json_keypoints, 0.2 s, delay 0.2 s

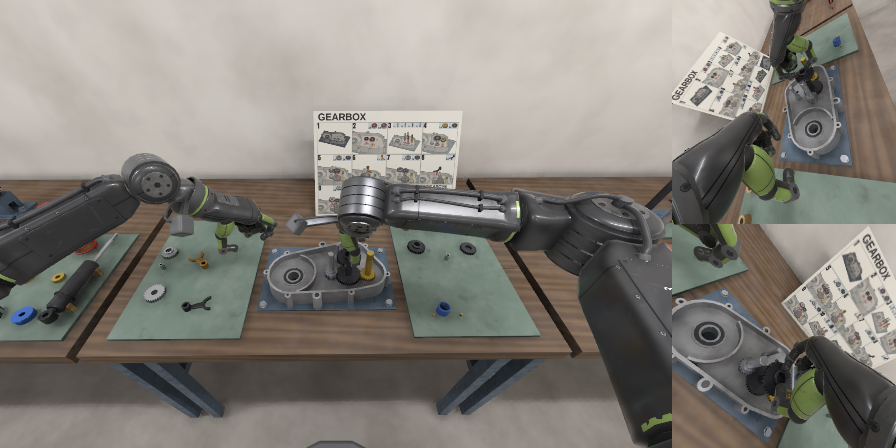R 485 -33 95, -10 -14 -99, 98 15 -12, 11, tips 17 28 108, 20 61 109, 6 45 63, -10 43 56, -22 42 51. L 488 181 120, 0 0 -100, -51 86 0, 29, tips 16 -16 107, 16 -77 108, 6 -43 74, -10 -40 66, -21 -39 59. Base. Head 0 43. Camera 106 1 542, 73 0 -68, 0 -100 0
{"right": {"points": [497.4, -16.4, 212.8, 470.2, -35.1, 96.4, 500.3, -30.4, 92.7], "thumb": [17.0, 27.8, 108.2], "index": [19.7, 61.4, 108.6], "middle": [6.5, 45.4, 62.9], "ring": [-10.3, 42.9, 55.7], "little": [-21.9, 42.0, 51.1]}, "left": {"points": [488.5, 181.1, 239.6, 475.7, 202.3, 119.7, 500.8, 159.7, 119.6], "thumb": [16.1, -16.0, 106.9], "index": [16.1, -77.4, 107.7], "middle": [6.5, -43.5, 74.4], "ring": [-9.6, -39.9, 66.1], "little": [-21.1, -39.1, 59.4]}, "base": [0.0, 0.0, 0.000], "head": [-0.001, 0.751]}

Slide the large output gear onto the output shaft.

{"right": {"points": [498.2, -16.8, 210.0, 476.3, -34.6, 92.9, 495.9, -31.5, 90.5], "thumb": [16.2, 33.1, 104.3], "index": [20.4, 52.8, 104.1], "middle": [6.5, 45.5, 62.9], "ring": [-10.6, 42.4, 55.8], "little": [-21.5, 42.0, 51.3]}, "left": {"points": [488.4, 180.9, 239.7, 475.7, 202.0, 119.7, 500.7, 159.6, 119.7], "thumb": [16.0, -15.9, 106.8], "middle": [6.0, -43.5, 75.1], "ring": [-9.6, -40.4, 65.5], "little": [-21.0, -39.1, 59.3]}, "base": [-0.2, -0.2, 0.000], "head": [0.001, 0.751]}
